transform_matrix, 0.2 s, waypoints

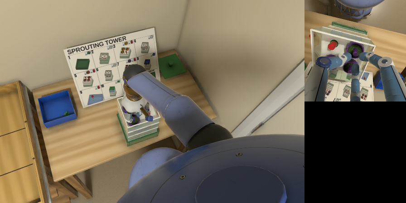R 345 74 218, 0 0 -100, 30 95 0, 20, tips 0 -18 147, 16 9 147, -15 9 147. Base. Camera -35 242 1047, 42 -27 -86, -41 -91 9
matrix: -0.954 0.301 -0.001 0.345 0.301 0.954 0.001 0.074 0.001 0.001 -1.000 0.218; gripper: 0.020; thumb: 0.000 -0.018 0.147; index: 0.016 0.009 0.147; middle: -0.015 0.009 0.147
base: 0.000 0.000 0.000

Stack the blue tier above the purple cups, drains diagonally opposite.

matrix: -0.953 0.301 -0.002 0.345 0.301 0.953 0.000 0.074 0.002 0.000 -1.000 0.219; index: 0.016 0.010 0.147
